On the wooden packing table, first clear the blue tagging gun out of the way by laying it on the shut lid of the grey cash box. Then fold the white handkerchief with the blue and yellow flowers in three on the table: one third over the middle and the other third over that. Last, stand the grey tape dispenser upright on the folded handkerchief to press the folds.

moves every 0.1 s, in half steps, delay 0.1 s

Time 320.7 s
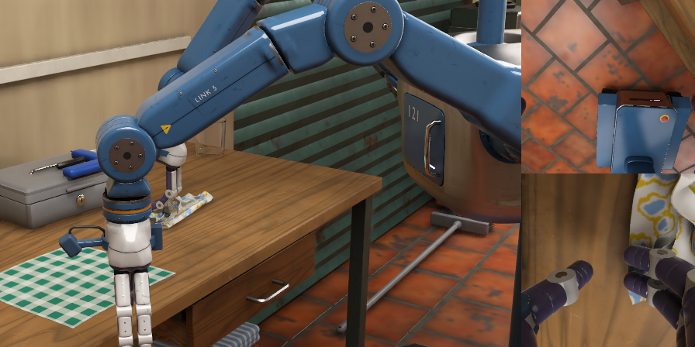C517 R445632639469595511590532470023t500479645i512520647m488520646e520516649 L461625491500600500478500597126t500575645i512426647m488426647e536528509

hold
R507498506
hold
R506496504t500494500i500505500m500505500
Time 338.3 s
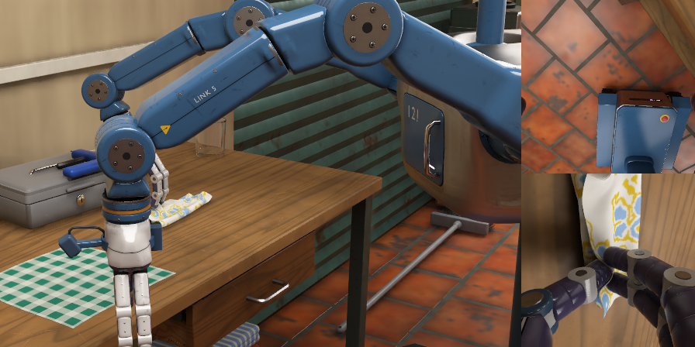C517 R449632638540590482582456463000t500492645i512506646m488506646e503544646 L461625491500600500478500597126t500575645i512426647m488426647e536528509

R502494504510500522500t500494500i500507500m500507500
R502498504510500522500
R502500504510500522500
R502502504512502521500
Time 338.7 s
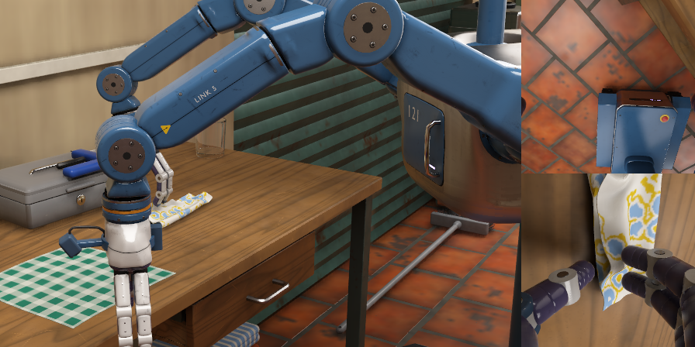C517 R448632639523597489588475460021t500481645i512518646m488518646e509532648 L461625491500600500478500597126t500575645i512426647m488426647e536528509

R502506504510502517500
R503506503506500515500
R505504502506500513500
R505502502504500509500
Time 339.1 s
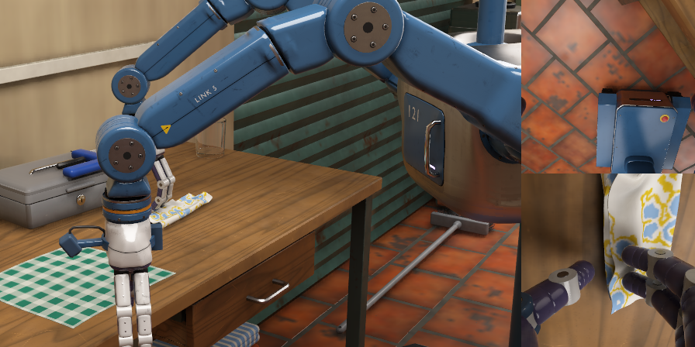C517 R447634639511599495590488459021t500481645i512518646m488518646e511527649 L461625491500600500478500597126t500575645i512426647m488426647e536528509

R506498504
R506492504
R505484502501500502500
R508472503502502505500
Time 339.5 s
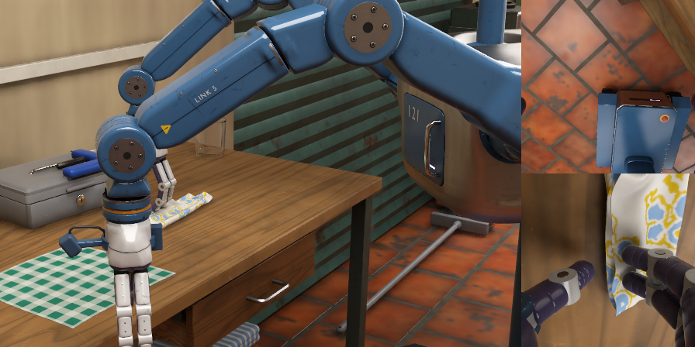C517 R447634639508600496591491459021t500481645i512518646m488518646e512526649 L461625491500600500478500597126t500575645i512426647m488426647e536528509

R511460506505502511500
R520456515507504512500
R530460528507510512500
R536468537507514512500
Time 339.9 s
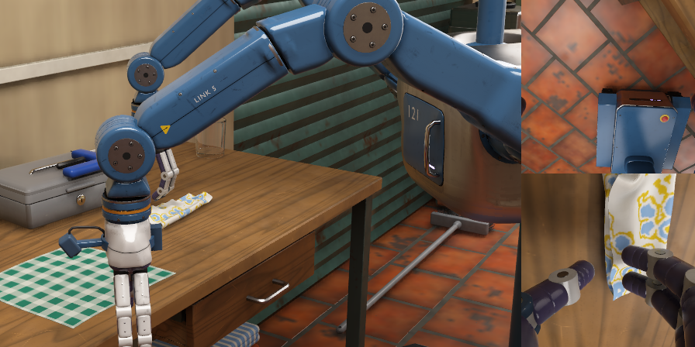C517 R449626641500600500590500457021t500481645i512518646m488518646e520517654 L461625491500600500478500597126t500575645i512426647m488426647e536528509

R537478540507514510500
R535484539506514508500
R529488531505512507500
R522492521
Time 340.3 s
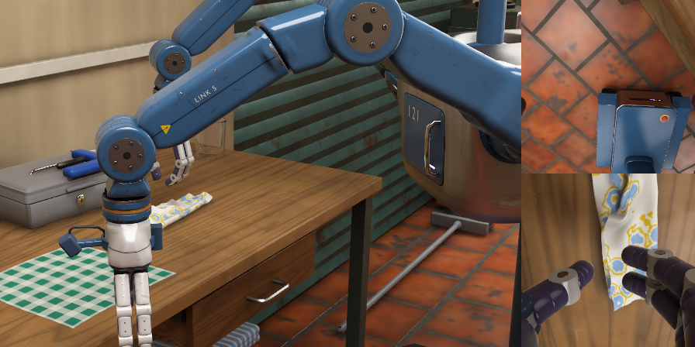C517 R455622647493600503586508449021t500481645i512518646m488518646e526514662 L461625491500600500478500597126t500575645i512426647m488426647e536528508

R514496511503504501500
hold
R506498504
hold
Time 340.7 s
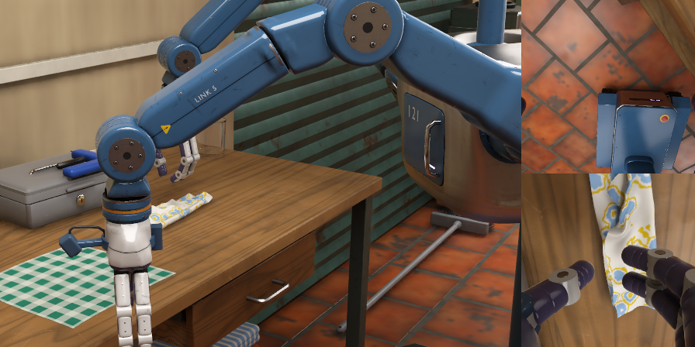C517 R457621649491599505584510446021t500481645i512518646m488518646e529514666 L461625491500600500478500597126t500575645i512426647m488426647e536528509

R512498512502502499500
R526502528499506498500
R536504543498512496500
R541504552498516496500
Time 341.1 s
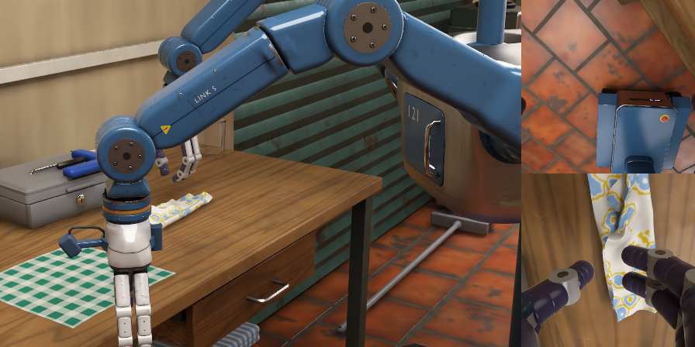C517 R458622651492600505583510445021t500481645i512518646m488518646e530514669 L461625491500600500478500597126t500575645i512426647m488426647e536528509

R543504553498516496500
R543504553500514496500
R539502544501512497500
R534502537501510497500
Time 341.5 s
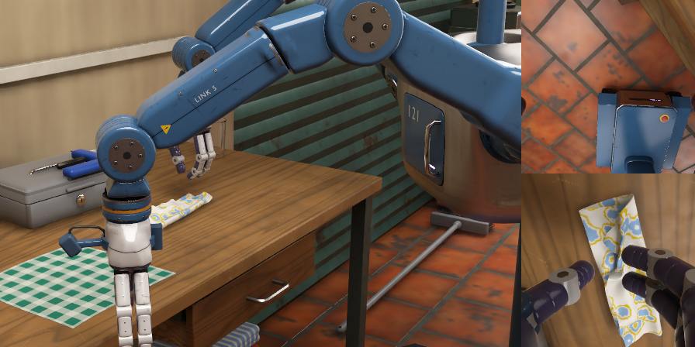C517 R466623662494600504576507436021t500481645i512518646m488518646e540523688 L461625491500600500478500597126t500575645i512426647m488426647e536528508

R525500526501508497500
R517498514501504497500
hold
hold
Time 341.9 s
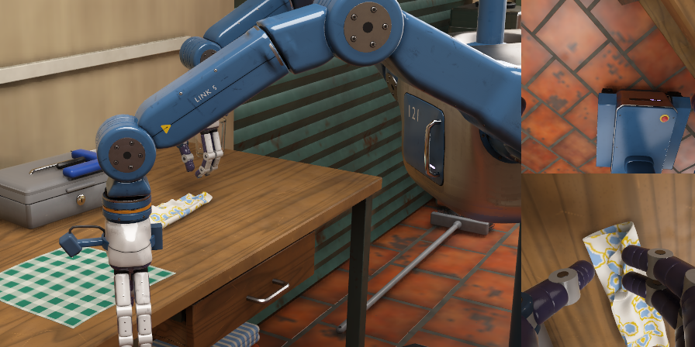C517 R469624666495600504573507432021t500481645i512518646m488518646e542527692 L461625491500600500478500597126t500575645i512426647m488426647e536528508

hold
R512498508
R511498506500502500500t500493500i500506500m500506500
R506500499499512498500t500488500i500512500m500512500
